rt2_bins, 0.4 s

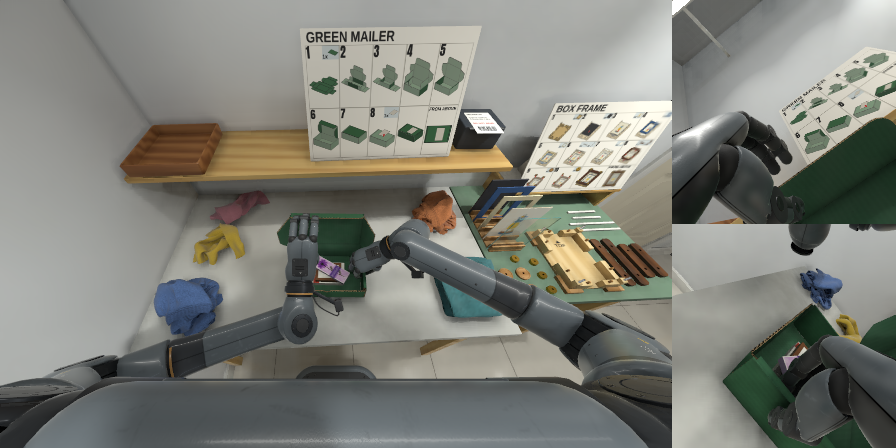R 428 -86 58, 14 3 -99, -18 98 0, 6, tips 17 35 123, 25 59 125, 6 56 124, -13 53 121. L 457 61 252, 96 -1 -29, -29 1 -96, 37, tips 17 -22 124, 26 -75 124, 6 -74 124, -15 -73 121. Base. Head 0 53. Camera 124 0 715, 60 0 -80, 0 -100 0

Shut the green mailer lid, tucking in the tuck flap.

0 123 124 168 129 129 119 239 128 123 129 128 131 129 128 130 128 128 129 128 123 128 160 129 186 135 130 128 132 128 129 124 128 128 124 128 127 123 128 128 128 128 128 128
